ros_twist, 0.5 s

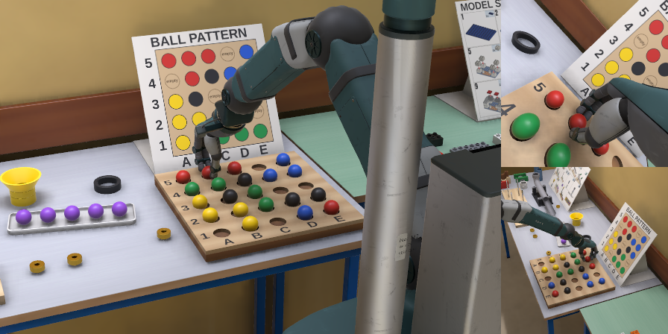R 732 41 803, 2 0 -100, 100 4 3, 24, tips 15 28 124, 23 67 125, 6 66 126. Base. Camera -686 645 1570, 80 -40 -44, -44 -90 1

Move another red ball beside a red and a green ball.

twist: {linear: {x: 0.000, y: 0.000, z: 0.001}, angular: {x: 0.00, y: 0.00, z: 0.00}}
gripper: {position: 0.026}
thumb: {thumb_x: 0.000, thumb_y: -0.019, thumb_z: 0.004}
index: {index_x: 0.001, index_y: 0.010, index_z: 0.002}
middle: {middle_x: 0.000, middle_y: 0.014, middle_z: 0.003}
cmd_vel: {linear: {x: 0.000, y: 0.000}, angular: {z: 0.000}}
